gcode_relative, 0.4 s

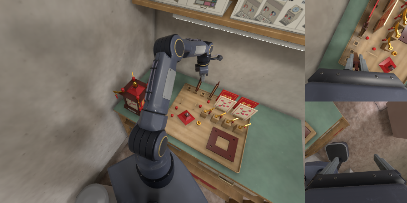R 342 -463 417, 0 0 -100, 0 -100 0, 110. L 588 452 177, 21 -16 -97, -60 -80 0, 16. Base. Head 62 55. Camera 7 64 792, 27 51 -82, 88 -47 0

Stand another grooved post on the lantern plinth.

T2 G91 G1 X-42.9 Y34.2 Z5.1 A0.3 B0.0 C16.8 S0.0
